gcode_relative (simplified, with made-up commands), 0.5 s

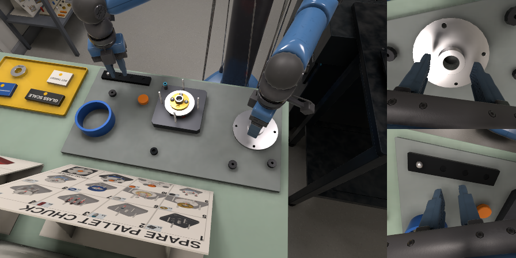R 439 -342 81, 0 1 -100, -46 89 0, 25. L 486 117 56, 0 0 -100, 97 -26 0, 65. Base. Camera 853 40 659, -44 -14 -89, -29 96 -1

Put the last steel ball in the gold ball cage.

T1 G91 G1 X-9.3 Y-56.3 Z-23.7 A0.1 B-0.2 C-15.8 S25.2
